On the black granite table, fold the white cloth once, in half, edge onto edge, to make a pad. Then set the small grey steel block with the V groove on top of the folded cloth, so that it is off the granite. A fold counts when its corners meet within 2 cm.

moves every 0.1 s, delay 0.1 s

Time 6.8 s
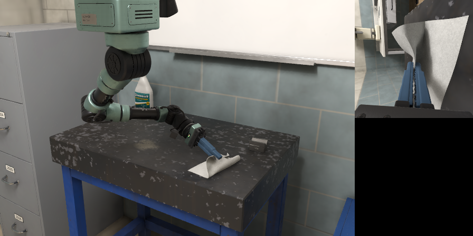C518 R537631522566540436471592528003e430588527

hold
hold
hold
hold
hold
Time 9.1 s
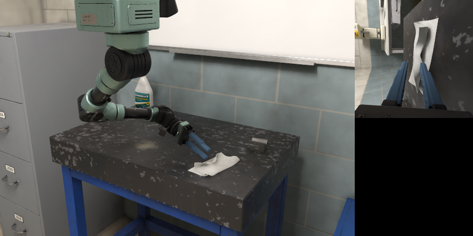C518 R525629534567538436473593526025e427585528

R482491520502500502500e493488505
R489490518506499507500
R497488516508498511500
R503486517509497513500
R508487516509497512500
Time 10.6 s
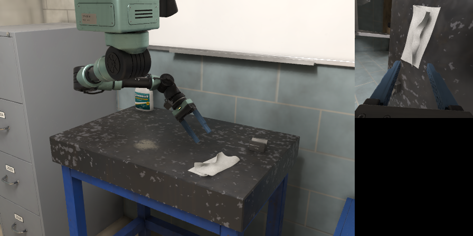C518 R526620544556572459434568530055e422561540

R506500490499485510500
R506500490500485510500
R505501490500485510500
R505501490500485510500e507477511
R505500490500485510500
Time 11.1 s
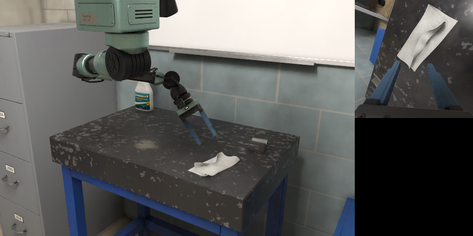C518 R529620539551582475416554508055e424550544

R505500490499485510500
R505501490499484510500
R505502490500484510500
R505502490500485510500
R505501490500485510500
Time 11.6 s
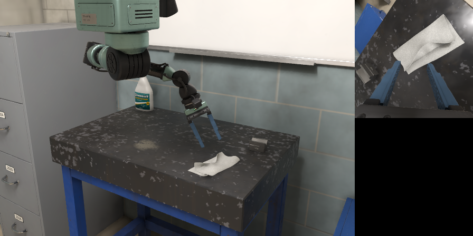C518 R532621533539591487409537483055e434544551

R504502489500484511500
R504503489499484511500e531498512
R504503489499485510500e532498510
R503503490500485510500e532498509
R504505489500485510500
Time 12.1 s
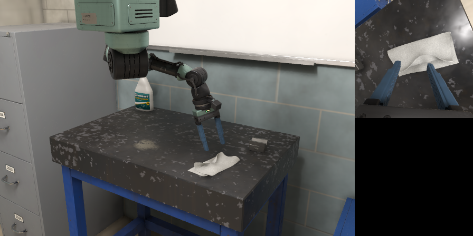C518 R534622527523597496412519456055e451543557

R504506489500485510500
R503507490500485511500
R502508492500485511500
R501510492500486509500
R501513494500489507500
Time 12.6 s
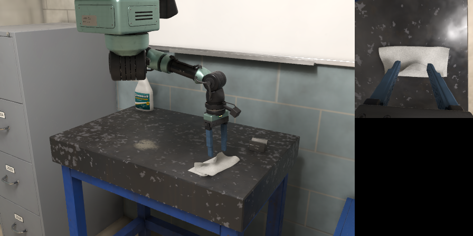C518 R535626522504600500426503433055e469546559

R501515496500494504500
R500510498
R500503499500499500500
R500500500
hold
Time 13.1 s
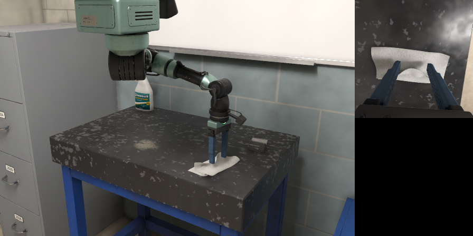C518 R536631521500600500430500428055e472549558

R500501500
R499507501
R498513502500501500500e500503499
R498511503
R496507504
R494504506
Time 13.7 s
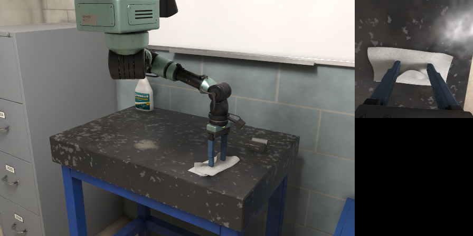C518 R535635522500600500430500429055e471551558

R492501508
R490499510
R488498511
R487499512
R487502513
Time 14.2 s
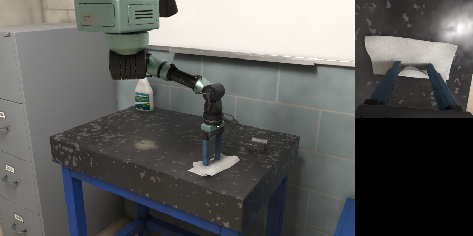C518 R529635527500600500430500429055e463549558

R487503513e485495499
R488502512e487494499
R490498510
R493494508
R499487507
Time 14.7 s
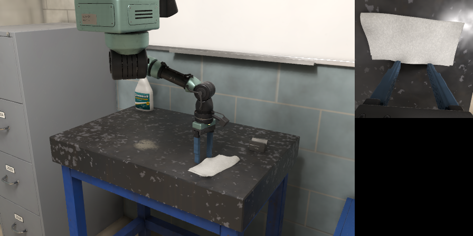C518 R523635533500600500430500429055e455546558

R503480507
R509476507
R513475507e509485502
R516477507
R517482506
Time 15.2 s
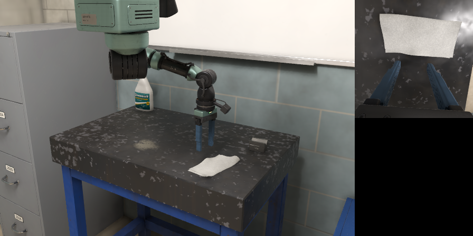C518 R527623537500600500430500429055e458539558

R511491504
hold
R500500500
hold
R502500501500499500526
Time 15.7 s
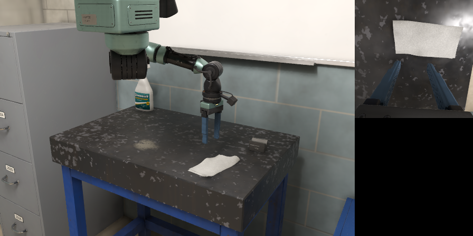C518 R531620539500600500430500429055e460539559

R513501506500498500500
R526501512500496500500
R536500517500494500500
R542498521500493500500e536500499
R545496522500492500500
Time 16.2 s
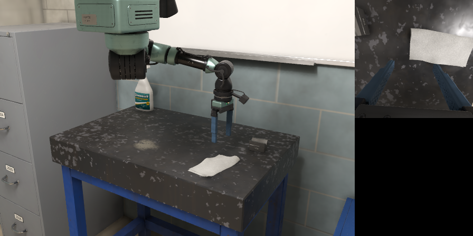C518 R546620546500600499436499423080e473540559

R546495522501492500500
R545496522501492500500
R545498521500492499500
R544504521501493499500e542506485
R540510519501494499500e541507482
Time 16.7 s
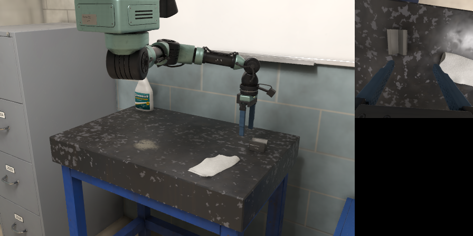C518 R571619558499600499449499414080e497543553

R528517514
R514521508501499500500
R505514504
hold
R500501500
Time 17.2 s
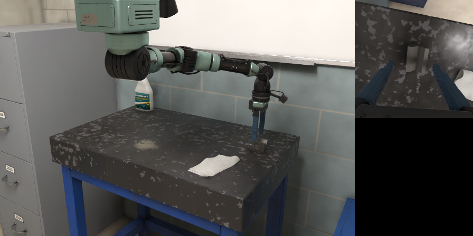C518 R579626562499600500451499413080e507548547

hold
R500501500
R501505497
R501509495500500499500
R501512495
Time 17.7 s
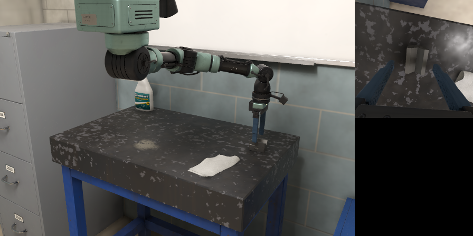C518 R579628561500600500451500413080e507548547

R501513498
R501513499500501500500
R500513499
R500511500
R500509500
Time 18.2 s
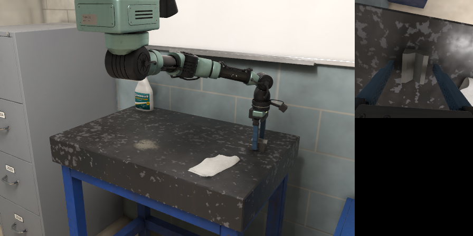C518 R579635560500600500450500413080e507553546

R500505500
hold
hold
R500500500500500499460
R500500500500500499460
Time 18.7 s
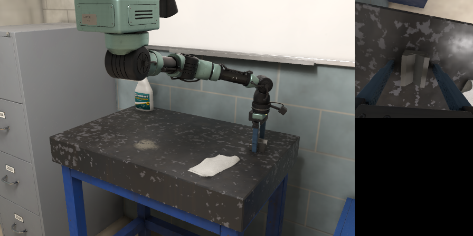C518 R579636560501600500450500413080e507554546

R500500500500500500460
R500500500500500501460
R500500500500500500460
R500500500500500500490
R500499500500500500490
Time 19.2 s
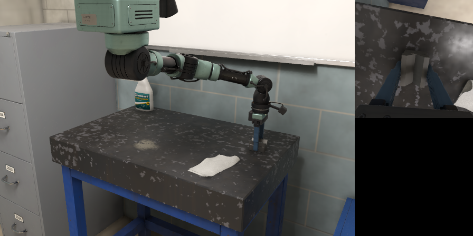C518 R579636560500600500450500413045e507554546

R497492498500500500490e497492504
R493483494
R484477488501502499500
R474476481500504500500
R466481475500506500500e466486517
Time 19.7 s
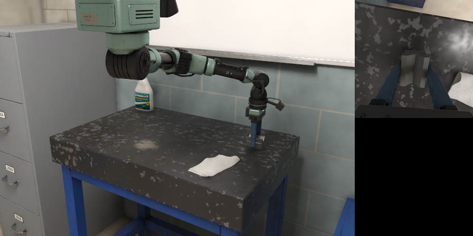C518 R574630556501600501449501414045e502550550

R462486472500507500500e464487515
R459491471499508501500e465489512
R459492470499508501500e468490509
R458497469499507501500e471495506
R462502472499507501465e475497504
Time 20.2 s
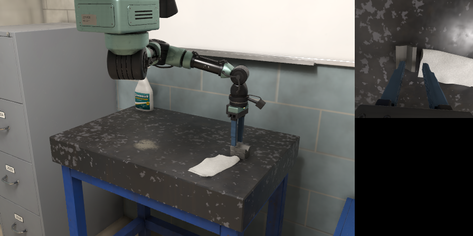C518 R553624540501600501437502422035e483543557

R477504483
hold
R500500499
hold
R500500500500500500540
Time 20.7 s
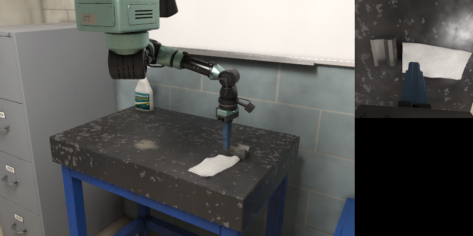C518 R545625534501600500434500425000e475542558

R505499504500499500540
R512498510500498500540
R519497514500496500540
R523497517500495500529
R523500516500496500500
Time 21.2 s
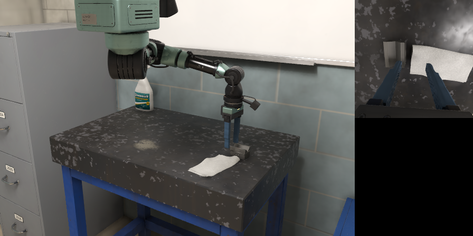C518 R552624540501600500438500422064e480543558

R519504514500496500500e518503496
R514507510500497500500e513501497
R508510506e507505498
R503512503e503506499
R501514501e501507499
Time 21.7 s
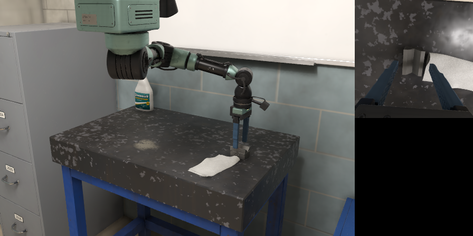C518 R559628545500600500441500419064e487546556

R500514500
R500513500
R500510500
R500508500
R500505500
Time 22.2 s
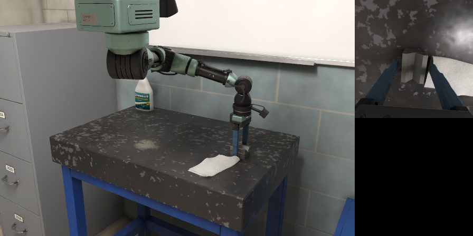C518 R559634545500600500441500419064e487549556

hold
hold
R500500500500500500460
R500500500500500500460
R500500500500500500460
R500500500500500500460
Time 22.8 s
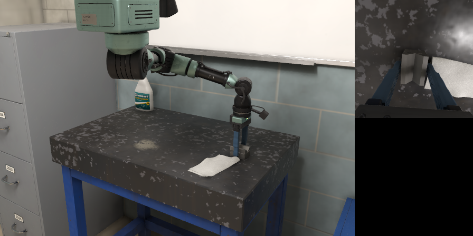C518 R559635545500600500441500419045e487550556

R500499500500500500490
R498493499500500500490
R496484497500500500490
R489476492500501500500
R480472485500503500500e484482505
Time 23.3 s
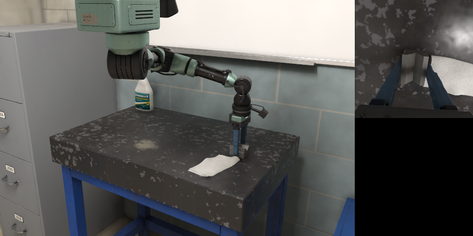C518 R557631544500600500441500419045e484547557

R471477478500504500500e476482506
R465484473500504500500e474487505
R463492472500504501500e474493504
R465496474500504501500
R471503479499503501500
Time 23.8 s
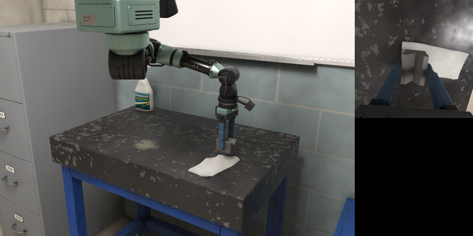C518 R540623531500600501435501424045e471541559

R480507485499502500500e489501500
R489506491e494500500
hold
hold
hold
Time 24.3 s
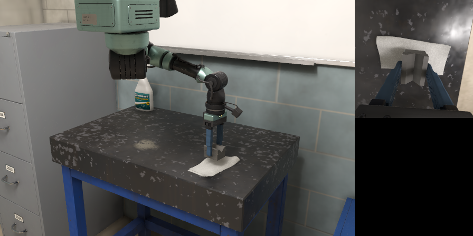C518 R533626525500600500433500426045e468542559

R500505500
R500512500
R499514500
R499511500
R500508500
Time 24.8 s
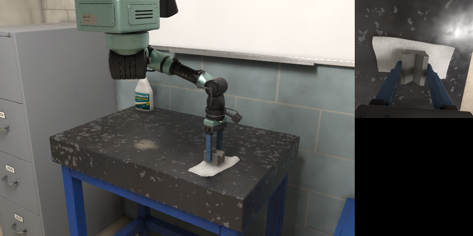C518 R532632525500600500433500426045e468545559

R500505500
R500503500
R500501500
hold
hold
hold
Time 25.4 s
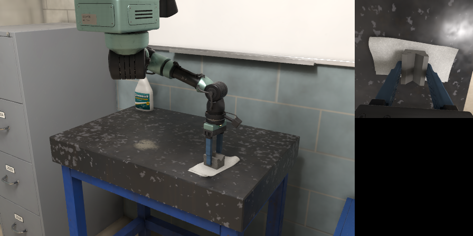C518 R533634525500600500433500426045e469547558

R500498500500500500500
hold
hold
hold
R500498500
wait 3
R500500500500500500520
hold
hold
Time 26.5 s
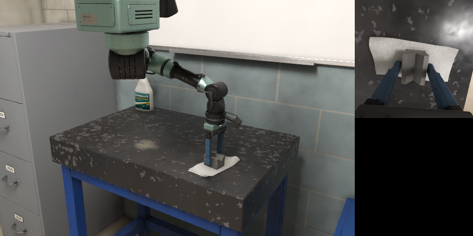C518 R533634525500600500433500426065e469547558

hold
R500498500
R499491500500500499500
R499482500
R500472500
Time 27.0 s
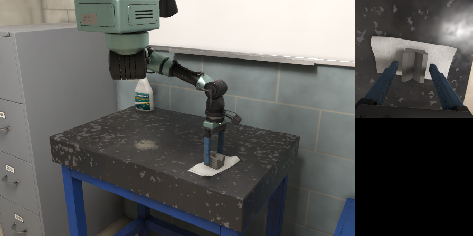C518 R532631525501600500433500426065e468547559

R500464500e497479501
R500461499
R499463499500500501500
R500469500
R500477500e499485499
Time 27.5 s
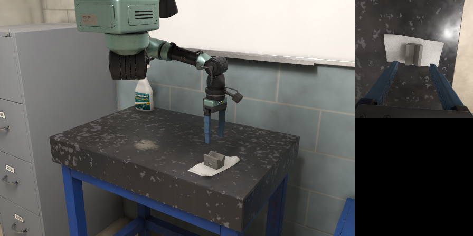C518 R532611525500600500433500426065e466535559

R500488500
hold
hold
hold
hold
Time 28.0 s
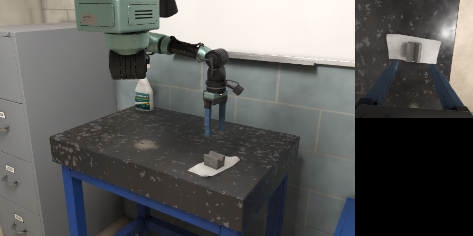C518 R532607525500600500433500426065e466533559

hold
hold
hold
hold
hold
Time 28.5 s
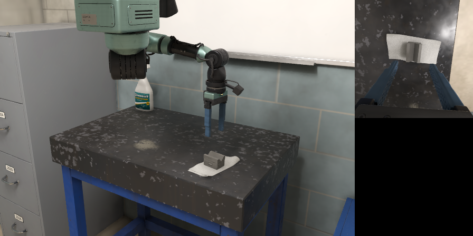C518 R532608525500600500433500426065e466533559

done
